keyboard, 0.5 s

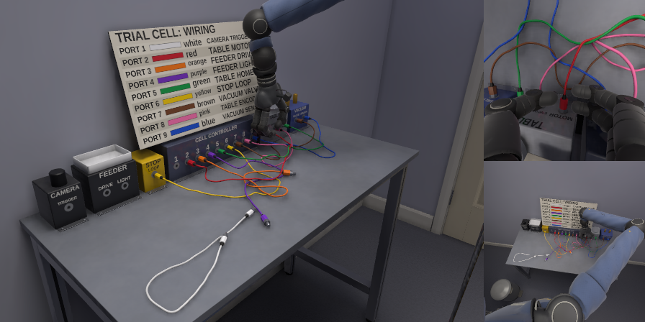R 113 446 1235, 18 97 17, -67 25 -70, 21, tips 0 -22 159, 15 21 160, -15 23 160. Camera 505, 0 41 91, 100 0 0

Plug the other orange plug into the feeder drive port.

> d22 r18 s43 k1 q25 j1 x1
